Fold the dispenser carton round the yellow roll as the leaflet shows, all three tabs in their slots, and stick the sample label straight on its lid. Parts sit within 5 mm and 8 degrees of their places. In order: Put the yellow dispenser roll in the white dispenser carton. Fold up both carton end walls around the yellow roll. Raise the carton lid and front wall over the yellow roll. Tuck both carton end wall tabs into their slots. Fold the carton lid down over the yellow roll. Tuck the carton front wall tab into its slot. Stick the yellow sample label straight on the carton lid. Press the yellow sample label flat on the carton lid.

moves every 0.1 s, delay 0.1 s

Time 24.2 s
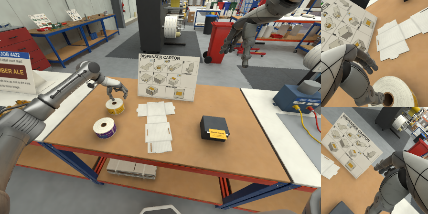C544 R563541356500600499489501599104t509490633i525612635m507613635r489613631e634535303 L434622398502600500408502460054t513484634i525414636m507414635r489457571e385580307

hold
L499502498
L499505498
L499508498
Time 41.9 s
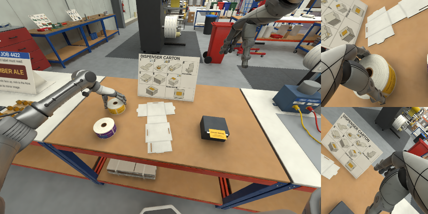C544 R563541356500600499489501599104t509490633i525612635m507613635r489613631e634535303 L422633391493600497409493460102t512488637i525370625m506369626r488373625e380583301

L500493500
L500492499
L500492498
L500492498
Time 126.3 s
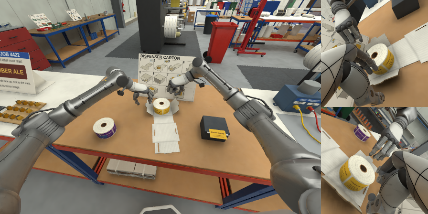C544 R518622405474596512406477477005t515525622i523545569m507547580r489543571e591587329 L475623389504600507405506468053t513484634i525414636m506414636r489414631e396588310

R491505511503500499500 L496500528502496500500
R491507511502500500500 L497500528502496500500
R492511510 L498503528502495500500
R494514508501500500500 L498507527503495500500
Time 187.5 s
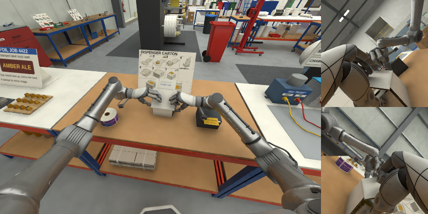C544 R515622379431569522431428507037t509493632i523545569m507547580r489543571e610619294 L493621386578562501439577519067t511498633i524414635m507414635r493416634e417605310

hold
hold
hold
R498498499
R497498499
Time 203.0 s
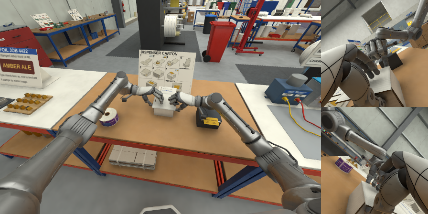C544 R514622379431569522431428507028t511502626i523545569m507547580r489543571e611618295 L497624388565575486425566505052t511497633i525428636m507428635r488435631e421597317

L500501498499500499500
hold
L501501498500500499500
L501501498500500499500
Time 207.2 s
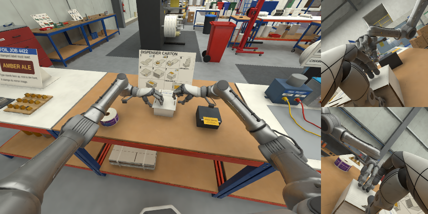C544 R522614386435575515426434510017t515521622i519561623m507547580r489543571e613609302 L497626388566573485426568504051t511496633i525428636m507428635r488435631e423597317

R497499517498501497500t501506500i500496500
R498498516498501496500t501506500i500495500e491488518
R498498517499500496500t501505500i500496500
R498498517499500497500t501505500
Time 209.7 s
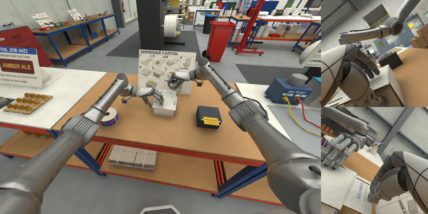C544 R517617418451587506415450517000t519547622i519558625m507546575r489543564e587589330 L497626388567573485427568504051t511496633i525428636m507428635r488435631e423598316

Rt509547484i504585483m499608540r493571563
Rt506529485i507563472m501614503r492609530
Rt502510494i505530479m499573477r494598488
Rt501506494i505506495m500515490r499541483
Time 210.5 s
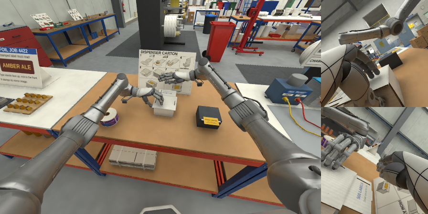C544 R517617418451587506415450517016t529596605i521626629m504631632r482638620e587589330 L497626388567573485427568504051t511496633i525428636m507428635r488435631e423598316

Rt495458483i500444501m502437450r507420450
Rt498480484i501471497m502480465r504467449
Rt500494493r501495475
Rt500498498i500496499m501499493r500500491
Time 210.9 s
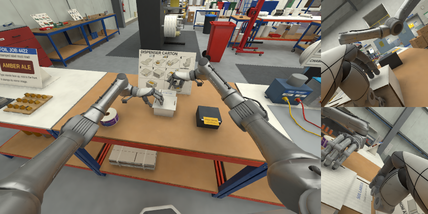C544 R517617418451587506415450517000t523550590i518556636m506547586r489544576e587589330 L497626388567573485427568504051t511496633i525428636m507428635r488435631e423598316

Rt500499498i500496499
R499501498499500499500t500499498m500500496
R499503497498499498500t500499498
R499506497496499497500
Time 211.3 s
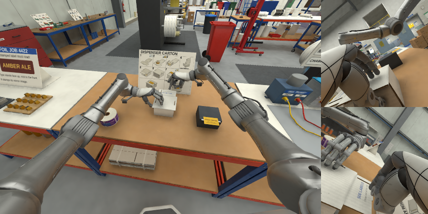C544 R517617418452587505414451517000t523548587i518552635m507547580r489544571e586589330 L497626388567573485426568504051t511496633i525428636m507428635r488435631e423598316

R499508498495499496500
R499510499495500496500
R499509499495500497500
R499509499496499498500
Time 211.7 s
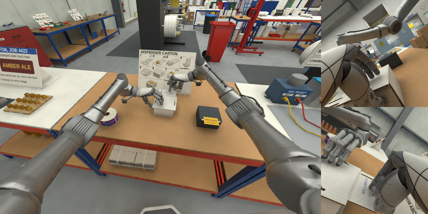C544 R517621418456590499412457519000t522548587i519552635m507547580r489544571e583587332 L497626388567573485427568504051t511496633i525428636m507428635r488435631e423598316

R500509500497499498500
R500509500497500498500
R500509500496500498500
R500509500496500498500 Lr501503499
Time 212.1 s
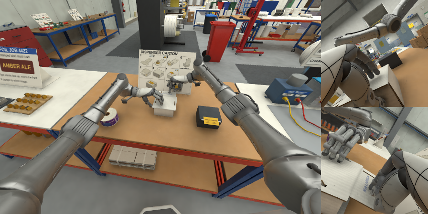C544 R517626418458591493411460521000t522548587i518552635m507547580r489544571e578584334 L497627388566573485426568504051t511496633i525428636m507428635r488437631e423598316

R499508499496500498500
R499507497497500498500
R499505496498500498500
R500503496i500499500
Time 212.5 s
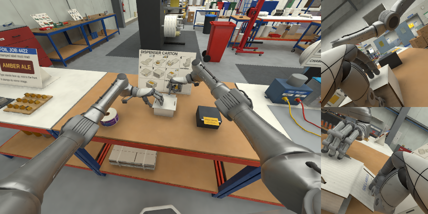C544 R517629419460591488410463523000t522548587i518552635m507547580r489544571e572580337 L497627388566573485426567504051t511496633i525428636m507428635r489438630e423598316

Lr500502500
Lr501504499
Lr501505499
hold
L497496499500497500500
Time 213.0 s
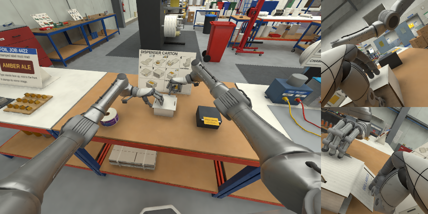C544 R517629419460591488410464523000t522548587i519552634m507547580r489544571e570580337 L497627388566573485426568504052t511496633i525428636m507428635r490440630e423598316

L494493498500494501500r500503499
L493492495500491502500r500502499
L494493491500489502500e470514482
Re490491505 L494495485502487502500
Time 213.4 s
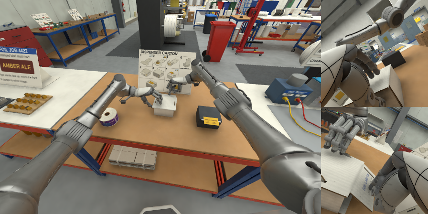C544 R517629419460591488410464523000t522548587i519551634m507547580r489544571e570580337 L495624387566575492425566496051t511496633i525428636m507428635r490443629e417601312

Re490490505 L494498480503487502500
Re489489505 L496499479503488502500
Re489489505 L499499483502488502500
Re489489505 L504499489501487503500
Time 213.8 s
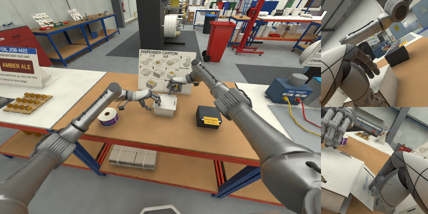C544 R517629419461591488410464523000t522548587i519552634m507547580r489544571e571580337 L493624381563578506424563484051t511495633i525428636m507428635r490444629e402608301

Re489489505 L507499493501487503500
Re489489505 L510499495501487503500
Re489489505 L513499495501487503500
Re489489505 L516499495501487503500
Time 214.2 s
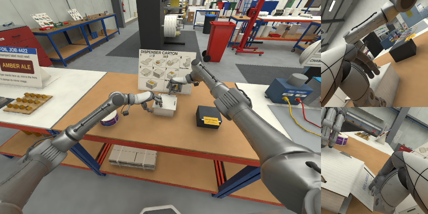C544 R517629419461591488410464523000t522548587i519551634m507547580r489544571e571580337 L496624379556581518425559470051t511495633i525428636m507428635r490444629e395609296

Re489489505 L518499495501488503500
Re489489505 L519500496500488503500
Re489489505 L519500498499487503500
Re489491504 L518500500498487504500
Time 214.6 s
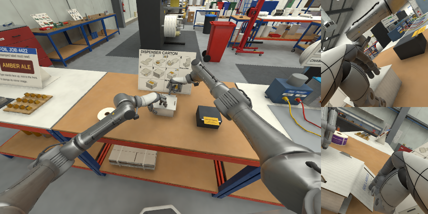C544 R517629419461591488410464523000t522548587i519551634m507547580r489544571e571580337 L503624378549583527429556457051t511495633i525428636m507428635r490444629e401616293

Re490489505 L519500502498487504500
Re490490505 L518501504498488504500
Re490490505 L517502505498489504500
Re490490505 L514502505498491503500
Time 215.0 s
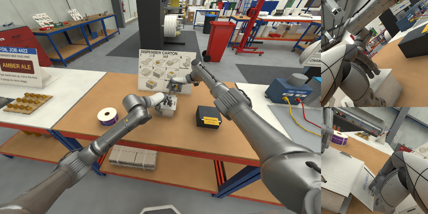C544 R517629419461591488410464523000t522548587i519552634m507547580r489544571e570580337 L510624379539586532435551443051t511495633i525428636m507428635r490444629e415625292

Re490490505 L510502504499494503500
Re490490505 L505500502
Re490490505
Re490490505
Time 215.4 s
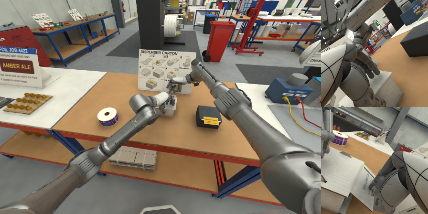C544 R517629419460591488410464523000t522548587i519552634m507547580r489544571e570580337 L514625381534588534438548438051t511495633i525428636m507428635r490444629e424627293

Re490490505
Re490490505
Re490490505
Re490490505 L499500500
Re490489505 L499500501
Re490489505
Re490489505
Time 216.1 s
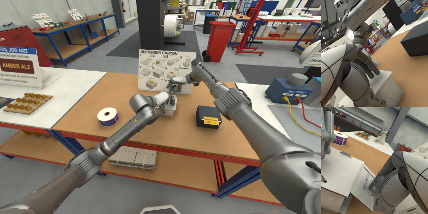C544 R517629419460591488410464523000t522548587i519552634m507547580r489544571e570580337 L514625382534588534438548438051t511495633i525428636m507428635r490444629e424627293

Re490489505
Ri500500499e490489505
Re490489505
Ri500501500e490489505
R499500496i500503501e489489505
R498500496500499499500e488489504
R497501495500499498500i499504501
R496503494499500497500
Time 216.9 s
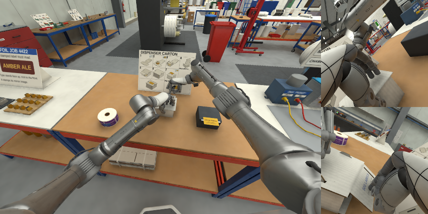C544 R517630419461591488409464522000t522547587i519551634m507547580r489544571e569578338 L514626382534588534438548438051t511495633i525428636m507428635r490444629e424627293

R496502493499500497500i499505501
R496504492499499497500
R497504492499499497500i499507502
R497504492499500497500i499507502
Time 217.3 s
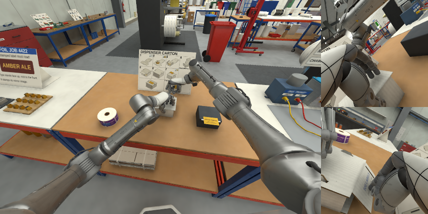C544 R516631418465593486408468522000t522547587i519551634m507547580r489544571e569579337 L514625382534588534438548438051t511495633i525428636m507428635r490444629e424627293

R498503492499500498500i499508502
R497502492499499498500
R496501492498499497500i499507501
R496500491498499497500
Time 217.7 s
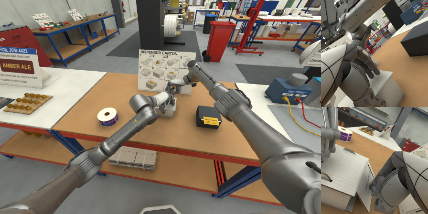C544 R515632416468593484407472522000t522547587i518553635m507547580r489544571e570581337 L514625382534588534438548438051t511496633i525428636m507428635r490444629e424627293

R497499491498499498500i499507501
R498498491
R498498492
R498497493500500500500 L499499499500500500500
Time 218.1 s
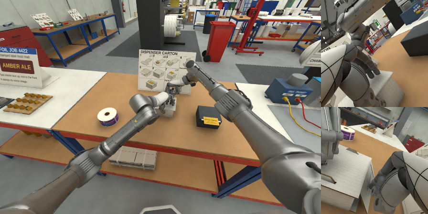C544 R515633414471594481406476522000t522547587i518555635m507547580r489544571e572582336 L514625382534588534438548438052t511496633i525428636m507428635r490444629e424627293

hold
hold
hold
R498499496i499504501
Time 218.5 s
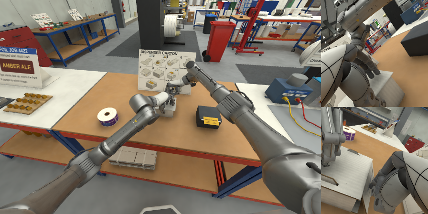C544 R515632413471594481406476522000t522547587i518556636m507547580r489544571e574583335 L514625381534588533438548437052t511496633i525428636m507428635r490444629e424627293

R497499495500499500500i499503500
R497499495i500503500
R497499495500499500500i500502500
R497499494500498500500
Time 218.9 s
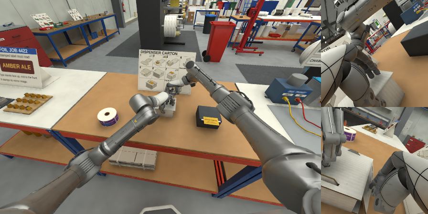C544 R514633412472594481405476521000t522547587i518555635m507547580r489544571e574583335 L514625381534588533438547437052t511496633i525428636m507428635r490444629e424627293

R497499494
R497499494
R498499494
R498498494
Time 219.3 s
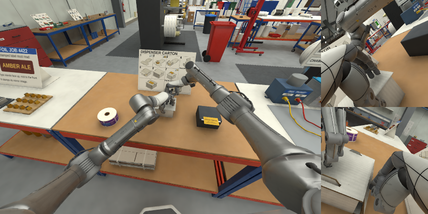C544 R514633411472594481405476520000t522547587i518553635m507547580r489544571e574584335 L514625381534588533438547437052t511496633i525428636m507428635r490444629e424627293

R497498494i499505501
hold
R498497495
R498497495 L500500500
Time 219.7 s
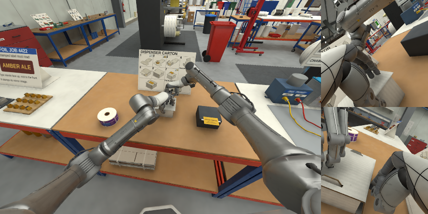C544 R513633410472594481405476520000t522547587i518554635m507547580r489544571e575585334 L514625381534588533438547437052t511497633i525428636m507428635r490444629e424627293

R498496495
R498495495
R498495495
R498495495
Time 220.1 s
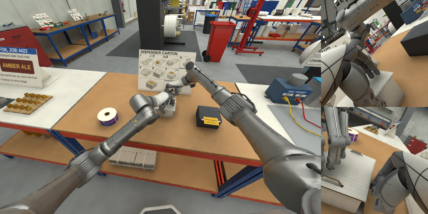C544 R513632410472594481405476520000t522547587i518555635m507547580r489544571e576585334 L514625381534588533438547437053t511498633i525428636m507428635r490444629e424627293

R498495496
hold
hold
hold
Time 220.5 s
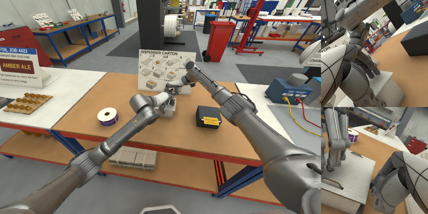C544 R513632410472594481405476520000t522547587i518555635m507547580r489544571e577585334 L514625381534588533438547437053t511497633i525428636m507428635r490444629e424627293

hold
R498498495
R498497495
hold
R498497495500499500500i500503500
R498496495
